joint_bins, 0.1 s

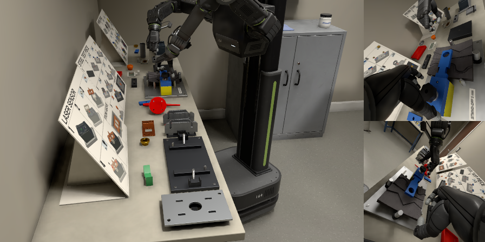R joints 116 85 -118 130 100 -51 -17, 400 -247 135, 0 0 -100, 53 84 0, 20, tips 13 17 90, 14 62 92, 5 37 62, -8 34 56, -18 33 50. L joints 131 9 -146 114 62 -3 68, 457 -23 108, -1 -1 -100, -49 87 0, 56, tips 12 7 104, 14 -85 105, 5 -39 70, -9 -33 61, -18 -32 59. Torso joints 681. Base. Camera 1083 1339 644, -41 -78 -47, -89 47 0

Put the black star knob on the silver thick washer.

128 128 128 127 129 128 126 64 128 128 128 128 128 128 128 128 128 128 128 128 128 128 128 128 126 127 127 129 129 128 192 128 128 128 128 128 128 128 128 126 128 128 127 128 128 128 128 128 128 128
